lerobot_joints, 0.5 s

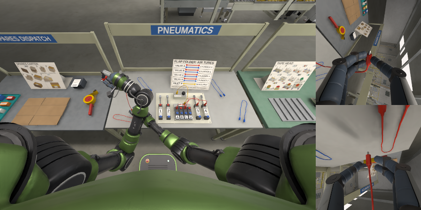R joints -45 14 66 -47 -32 -60, 538 230 92, 31 71 -64, -91 42 3, 27, tips 0 -22 145, 12 22 146, -12 21 147. L joints -30 4 134 -105 -74 -135, 479 266 543, 47 83 -31, 15 27 95, 8, tips 0 13 145, 12 -12 146, -12 -12 146. Torso joints 798. Base. Head 0 60. Camera 101 2 937, 50 0 -87, 0 -100 0
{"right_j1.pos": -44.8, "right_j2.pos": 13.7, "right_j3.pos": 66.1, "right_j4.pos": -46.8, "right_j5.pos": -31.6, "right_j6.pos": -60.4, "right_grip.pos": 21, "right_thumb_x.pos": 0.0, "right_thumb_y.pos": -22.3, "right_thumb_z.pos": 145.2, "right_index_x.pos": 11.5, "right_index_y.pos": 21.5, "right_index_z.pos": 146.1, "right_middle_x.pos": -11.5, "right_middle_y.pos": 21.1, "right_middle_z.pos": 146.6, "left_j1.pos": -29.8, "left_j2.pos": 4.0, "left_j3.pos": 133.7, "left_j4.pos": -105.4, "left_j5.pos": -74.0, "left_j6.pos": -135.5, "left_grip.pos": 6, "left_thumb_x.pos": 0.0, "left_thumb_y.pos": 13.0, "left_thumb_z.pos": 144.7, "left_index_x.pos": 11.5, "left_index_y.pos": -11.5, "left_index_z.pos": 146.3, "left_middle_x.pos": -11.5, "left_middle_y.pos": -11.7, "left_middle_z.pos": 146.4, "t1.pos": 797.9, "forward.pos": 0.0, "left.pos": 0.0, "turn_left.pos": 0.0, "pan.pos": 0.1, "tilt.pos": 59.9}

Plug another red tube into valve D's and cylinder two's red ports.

{"right_j1.pos": -45.2, "right_j2.pos": 14.9, "right_j3.pos": 63.7, "right_j4.pos": -48.6, "right_j5.pos": -31.1, "right_j6.pos": -58.2, "right_grip.pos": 20, "right_thumb_x.pos": 0.0, "right_thumb_y.pos": -20.2, "right_thumb_z.pos": 145.2, "right_index_x.pos": 11.5, "right_index_y.pos": 19.6, "right_index_z.pos": 146.1, "right_middle_x.pos": -11.5, "right_middle_y.pos": 18.6, "right_middle_z.pos": 146.6, "left_j1.pos": -29.8, "left_j2.pos": 4.0, "left_j3.pos": 133.8, "left_j4.pos": -105.4, "left_j5.pos": -74.1, "left_j6.pos": -135.5, "left_grip.pos": 0, "left_thumb_x.pos": 0.0, "left_thumb_y.pos": -2.1, "left_thumb_z.pos": 138.5, "left_index_x.pos": 11.5, "left_index_y.pos": 0.7, "left_index_z.pos": 141.1, "left_middle_x.pos": -11.5, "left_middle_y.pos": 2.2, "left_middle_z.pos": 140.4, "t1.pos": 797.9, "forward.pos": -0.1, "left.pos": 0.1, "turn_left.pos": 0.0, "pan.pos": 0.1, "tilt.pos": 59.9}
